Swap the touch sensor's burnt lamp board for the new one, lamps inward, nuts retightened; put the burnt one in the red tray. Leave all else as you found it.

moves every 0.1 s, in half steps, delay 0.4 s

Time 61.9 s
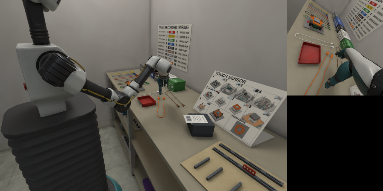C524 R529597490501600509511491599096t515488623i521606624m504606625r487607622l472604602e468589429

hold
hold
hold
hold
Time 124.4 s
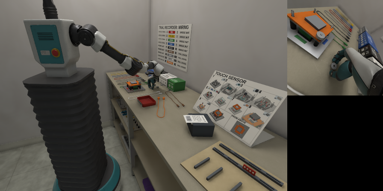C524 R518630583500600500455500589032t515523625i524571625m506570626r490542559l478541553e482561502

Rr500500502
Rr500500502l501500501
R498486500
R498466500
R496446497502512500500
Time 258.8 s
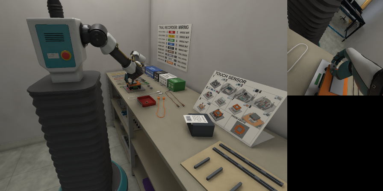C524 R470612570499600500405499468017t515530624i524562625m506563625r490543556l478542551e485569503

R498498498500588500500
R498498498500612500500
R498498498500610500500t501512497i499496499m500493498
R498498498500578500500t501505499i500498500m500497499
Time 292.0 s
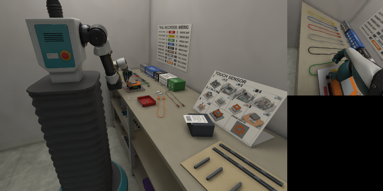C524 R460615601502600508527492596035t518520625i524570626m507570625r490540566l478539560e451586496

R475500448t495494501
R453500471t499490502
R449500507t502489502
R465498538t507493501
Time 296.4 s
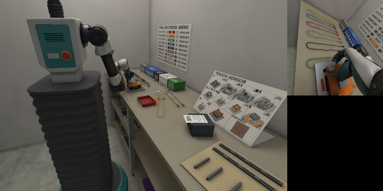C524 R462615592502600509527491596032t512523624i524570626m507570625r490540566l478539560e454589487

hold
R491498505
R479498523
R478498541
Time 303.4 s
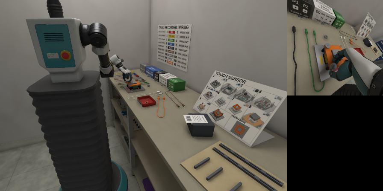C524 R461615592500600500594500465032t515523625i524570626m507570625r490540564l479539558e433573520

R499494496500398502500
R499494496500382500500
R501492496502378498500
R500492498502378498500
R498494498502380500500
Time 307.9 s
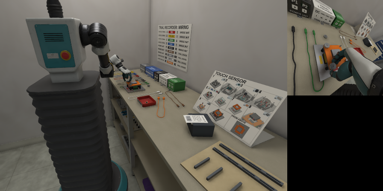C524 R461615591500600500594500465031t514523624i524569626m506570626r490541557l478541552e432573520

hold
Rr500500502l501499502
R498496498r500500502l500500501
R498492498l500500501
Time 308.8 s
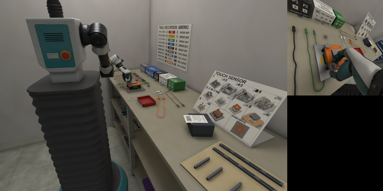C524 R461614591500600500594500465032t515524624i523570625m506570626r490540566l479539559e433573520

R627492514502422500500
R631498514502422500500
R627506514502422500500
R617528512500422500500
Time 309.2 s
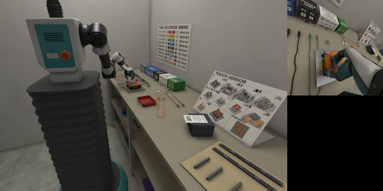C524 R472609593500600499599500489032t515524624i523570625m506570626r490540566l479539559e444577516

R602548510502424500500
R568560505502438500500
R536556503502456500500
R510534499502476500500
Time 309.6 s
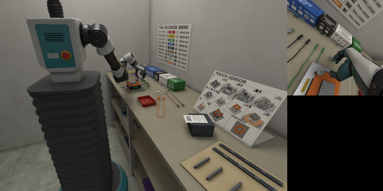C524 R496610596500600499593501536032t515524624i523570625m506570626r490540566l479539559e462578508

R500512498
hold
hold
R500500498
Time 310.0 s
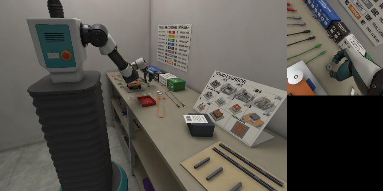C524 R511621598500600499568501574032t515524624i523570625m506570626r490540566l479539559e477575501

R502510502
R501522504
R500528502
R498526500
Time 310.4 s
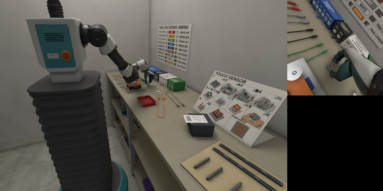C524 R511622598500600500566500575032t515524624i523570625m506570626r490540566l479539559e478575500

R498518500502500498500
R498510498
R498504498
hold
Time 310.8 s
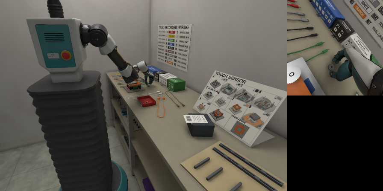C524 R512627599500600499566501575032t515524624i523570625m506570626r490540566l479539559e476575502

hold
Rt500505500i500495500m500494500
hold
Ri500495500m500494499
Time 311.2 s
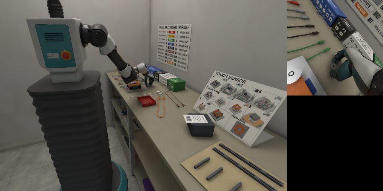C524 R512630599500600500566500575032t515524624i523570625m506570626r490540566l479539559e475576502

Rt500504500i500495500m500494499
Rt500504500i500495500m500494500
Rt500499500i500495500m500501500
Rt501504499i500499499m500499499
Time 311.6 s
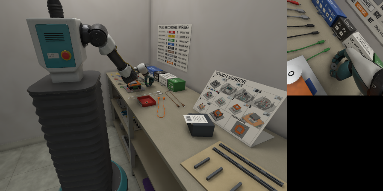C524 R512630599500600500566500575023t515528624i523566625m506565626r490540566l479539559e475576502

R498496498t501510498i499498499m500497498r500500498l500500498
Rt501511497m500495498r500500497l501500497
Rt501508498i499497499m500496499
Rt501508498i500495499r500500497l501501497
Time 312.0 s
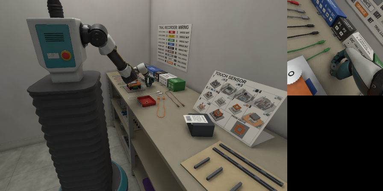C524 R512630599500600500566500575020t515527625i524562626m506563626r490540566l479539559e475576502

Rm500495498r500500497
Rl500500498
Rr500500497l500500498
hold
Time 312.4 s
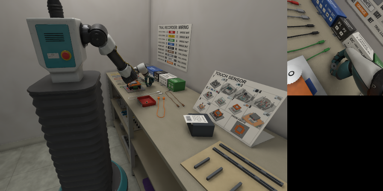C524 R512630599500600500566500575018t515530624i523564626m506563625r490540563l479539557e475576502

Rt500508498m499496499r500501497l500501498
R498494498
hold
Rm500496498r499501499l500501499
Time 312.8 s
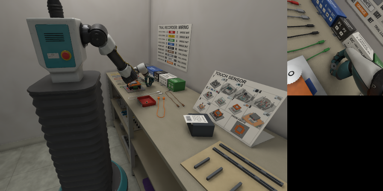C524 R512630599500600500566500575018t515529624i524563626m507563625r491540560l479540554e475576502

hold
hold
R498476498r500501499l500500499
R496454497500494500500
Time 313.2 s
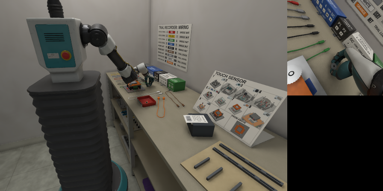C524 R512630599500600500566500575018t515529624i524563626m506563625r491541557l479541552e475576502

R493426491500468500500
R482412481500440500500
R465412463500420500500
R445426446500412500500t501510497i498495498r500501500
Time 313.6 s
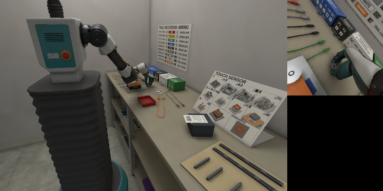C524 R512627599500600500566500575018t515529624i524563626m506562625r490542556l478542551e477575501

R427452431500408502500t501511497i498494498m500495498
R421478429500412502500t501512497
R428496436498426502500
R444500450498442502500
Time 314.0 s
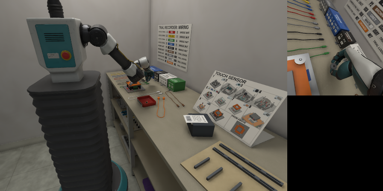C524 R508612594501600501531499595018t515529624i524563626m506562625r490542556l478542551e495568488

R468502471499464504500t501511497
R487504490
R496502499500498502500t500509497i499495498
Rt500507498i499496499m500496499
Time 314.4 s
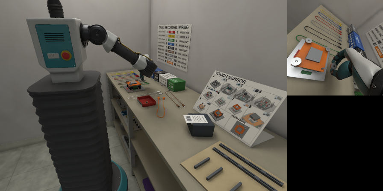C524 R495608582501600501481500598017t515530624i523563625m506562625r490543556l478542551e507556478

hold
hold
R496502499t501510497i499494498m500495498
R496506499t501511497
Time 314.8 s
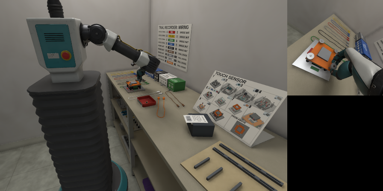C524 R491609579500600500466499594018t515530624i523563625m506562625r490543556l478542551e510551477

R496508499
R498506500
R498508500
R498508498
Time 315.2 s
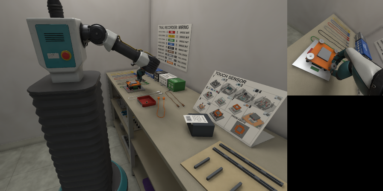C524 R491610579500600500466500594018t515530624i523563625m506562625r490543556l478542551e509553477

hold
R498500498
hold
hold
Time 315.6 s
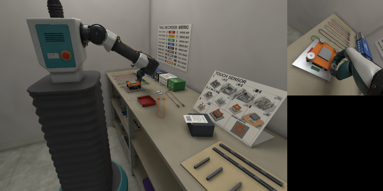C524 R491612579500600500466499594018t515530624i523563625m506562625r490543556l478542551e508555477

R498502500t500510497
R498506500
R498506500t500509498
R498504500500504500500
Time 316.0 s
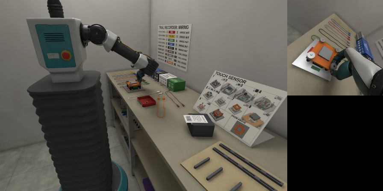C524 R491612579500600500466499594018t515530624i523563625m506562625r490543556l478542551e508555477

R498502500500530500500
R496500497498560498500
R496496497498578498500
R498498500500596500500
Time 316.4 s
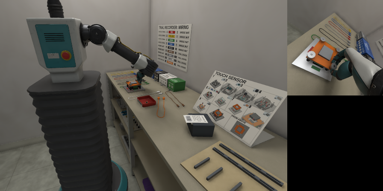C524 R491614579500600500466500594018t514530624i523563625m506562625r490543556l478542551e507557477

R498498500500602500500t502508498i499495499m500495498
R496496499500574498500t501503500i500498500m500498500
Rt500499500i500501500m500501500
Rt500497500i500503500m500503500
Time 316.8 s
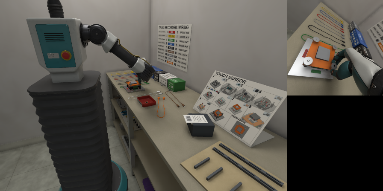C524 R491614579500600500499500600018t513530624i523563625m506563625r490543556l478542551e501564474

Rt500495500i500505500m500505500
R498498498500500500500t501495500i500506500m500506500r500498503l500499504
Rt502497500i500504500r500497504l500499503
Rm500501500r500498506l501498506
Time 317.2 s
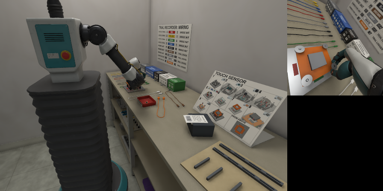C524 R491614579500600500546500589020t513529624i524564626m506564626r490543556l478542551e487577477

R498496502502500498500l500499503
R500498502509500495500r500500502l500500503
R500500500515500492500r500500502l500500502
Rr500500502
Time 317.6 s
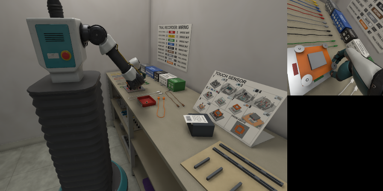C524 R491614579500600500546500589031t514524624i524570626m506571626r490541559l478541554e487577477

R498498500505500497500r500500502
Rr500500502l501500501
Rr500500502
hold
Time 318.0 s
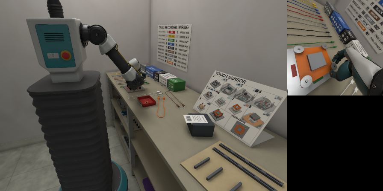C524 R491614579503600505546494588031t515524624i524570626m506570626r490540563l478540557e486577475

hold
hold
R500498502l500499501
hold
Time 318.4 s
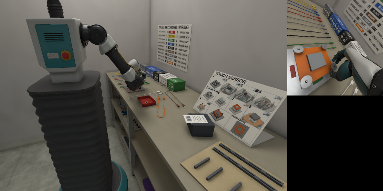C524 R492615579504600507546492588031t515524624i524570626m506570626r490540565l479540559e486578474

hold
hold
R491498521
R486498542
R501496555t501501500
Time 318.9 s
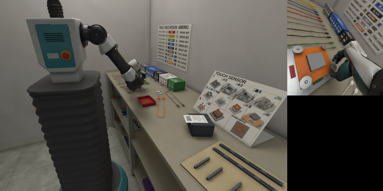C524 R492615580504600507546492588031t515524624i524570626m506570626r490540566l479539560e486578474

R523498550t502506500
R543498524t500508500
R548498490t497508499
R530498458t495505499
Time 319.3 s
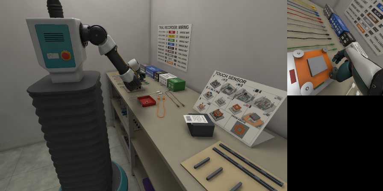C524 R490615585503600507546492588037t516517625i524570626m506570626r490540566l479539560e480580481

R502498442
R468498451t496497500
R451498473t499492501
R450498509t501491502
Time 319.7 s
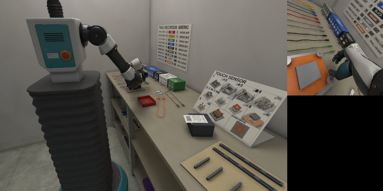C524 R498615588504600507546492588027t519528624i524570626m506570626r490540566l479539560e484577483

R464498539t505493502
R497498554t507498501
R525500550t508504500
R545498524t504508499
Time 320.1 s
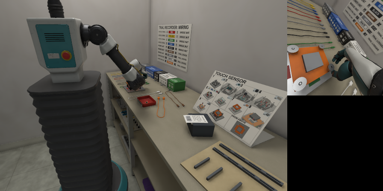C524 R493615580504600507546492588029t509526623i524570626m506570626r490540566l479539560e487577475

R547498492t499510499
R530498460t495507499
R502500444t493502499
R471500450t493496500
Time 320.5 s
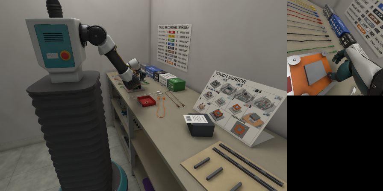C524 R494615589503600507546492588036t521519625i524570626m506570626r490540566l479539560e481579483

R451500471t496489502
R451500507t500487503
R462498539t505489502
R495498554t508496501
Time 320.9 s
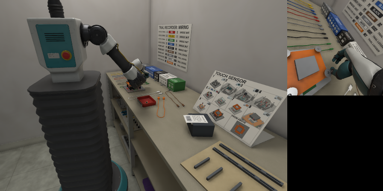C524 R498615583504600508546491588019t515535622i524570626m506570626r490540566l479539560e488575478

R523498552t508503500
R545498524t505508500
R547498492t500510499
R530498458t496508499
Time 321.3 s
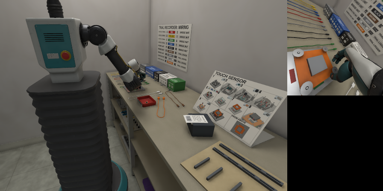C524 R490615584504600507546492588040t511515625i524570626m506570626r490540566l479539560e482580478

R504500442t492503500
R473500450t492496501
R452502467t494489502
R456500486t499486503
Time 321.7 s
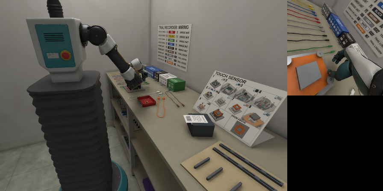C524 R497615588504600507546492588029t523526624i524570626m506570626r490540566l479539560e484578483

Rt505488502
Rt505494501
Rt503500500
Rt501503500
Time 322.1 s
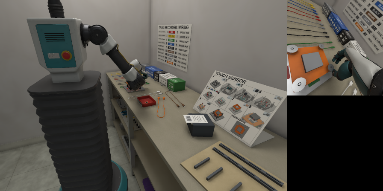C524 R494615580504600507546492588027t508527623i524570626m506570626r490540566l479539560e487577475

hold
R496496501
R489496519
R484498540t500501500
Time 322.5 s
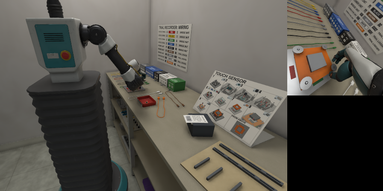C524 R492615580504600507546492588034t515521625i524570626m506570626r490540566l479539560e485578474

R501498551
R524498548t503507499
R545498522t501509499
R547498492t497509498
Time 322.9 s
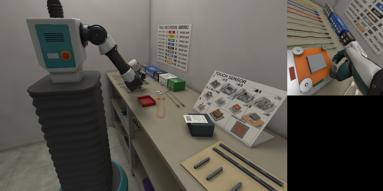C524 R491615582504600507546492588035t513519625i524570626m506570626r490540566l479539560e484579476

R530500460t496505499
R500498443t496501500
R468496451t498498500
R451496471t499493501
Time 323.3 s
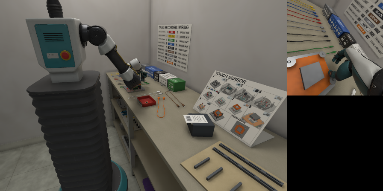C524 R495615589504600507546492588030t519525624i524570626m506570626r490540566l479539560e481579483

R459498490t501492502
Rt505493502
Rt505497501
Rt502499500
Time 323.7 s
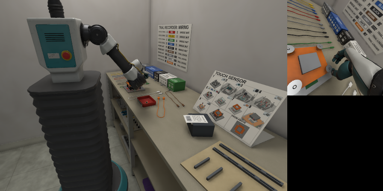C524 R496615580504600507546492588024t511531623i524570626m506570626r490540566l479539560e488576475

Rt500501500
hold
R495496503
R489496521
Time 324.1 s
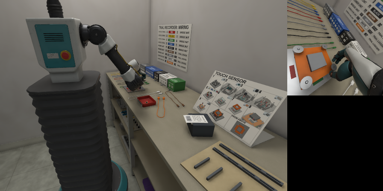C524 R492615580504600507546492588032t515523625i524570626m506570626r490540566l479539560e485578474

R484498540
R501498551
R524500548t506508499
R543500524t503512499
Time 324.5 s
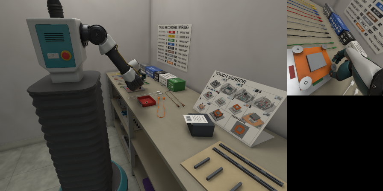C524 R492615580504600507546492588032t514523625i524570626m506570626r490540566l479539560e485578474

R547500494t498512498
R530500460
R502496444t496502499
R468496451t497498500
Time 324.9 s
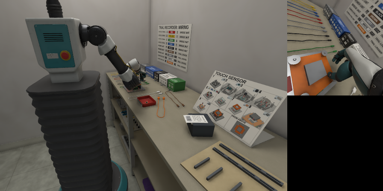C524 R493615589503600507546492588036t519519625i524570626m506570626r490540566l479539560e480580483

R451496471t498492502
R459498490t501490502
Rt505491502
Rt505496501
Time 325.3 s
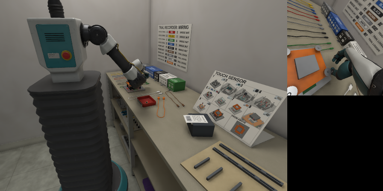C524 R497615581504600507546492588021t513534622i524570626m506570626r490540566l479539560e488576475

Rt502499501
Rt501501500
hold
hold
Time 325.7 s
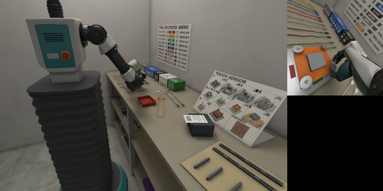C524 R492615580504600507546492588032t514523624i524570626m506570626r490540566l479539560e485578474

R494494497492486503500
R494494497485470506500
R496492497487440504500
R498494498494414503500
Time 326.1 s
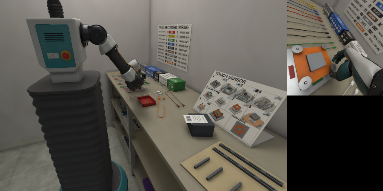C524 R492615580504600507546492588032t515523625i524570626m506570626r490540566l479539560e485578474

R500494498498406502500
R500494500500412502500
R498496500502420502500
R498498500500422500500
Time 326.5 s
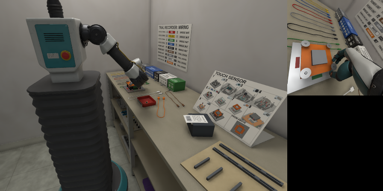C524 R491615579501600500520500598031t515523624i524570626m506570626r490540566l479539560e492572475

R498498500500422500500
R496496501502436502500
R496496501502466502500
hold
